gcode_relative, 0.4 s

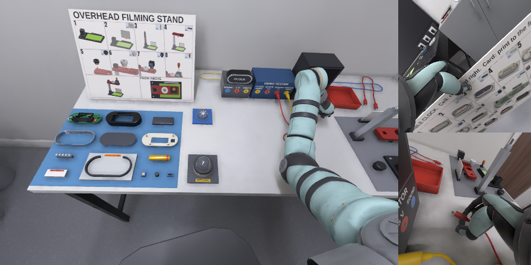R 477 -599 818, 27 -27 -92, -75 -66 -3, 3, tips 15 28 90, 15 48 92, 6 38 53. L -127 631 768, 0 -1 -100, 0 -100 1, 0, tips 13 -38 104, 17 -48 105, 2 -47 105. Base. Head -14 46. Camera 154 -20 1319, 55 -17 -82, -24 -97 4

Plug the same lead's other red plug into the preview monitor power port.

T1 G91 G1 X5.8 Y5.8 Z32.4 A5.9 B-5.3 C10.7 S0.0
T1 M100 (middle) 0.0 -0.2 1.3
